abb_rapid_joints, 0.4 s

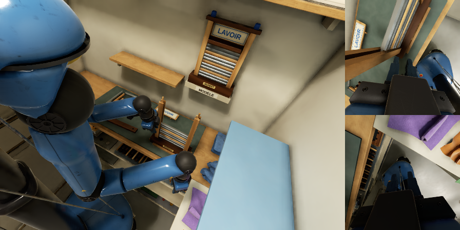R joints 35 -8 118 0 -110 0, 320 -385 981, 0 0 -100, -58 -82 0, 26. L joints -49 14 101 -14 -99 -16, 438 -116 1041, 35 -4 -94, -83 -49 -28, 19. Torso joints 831. Base. Camera 39 -481 1696, 59 40 -70, 67 -73 15
T_ROB_R: MoveAbsJ [35.3,-8.4,118.4,0.1,-110.2,-0.1], vmax, fine, tool0;
T_ROB_R: g_MoveTo 26.3;
T_ROB_L: MoveAbsJ [-48.8,13.9,100.6,-13.6,-98.7,-16.3], vmax, fine, tool0;
T_ROB_L: g_MoveTo 19.3;
Set_torso [831.2];
Set_base [0.0,0.0,0.0];

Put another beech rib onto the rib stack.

T_ROB_L: MoveAbsJ [-43.2,2.7,109.4,-16.2,-98.6,-4.8], vmax, fine, tool0;
Set_base [0.2,0.1,0.0];
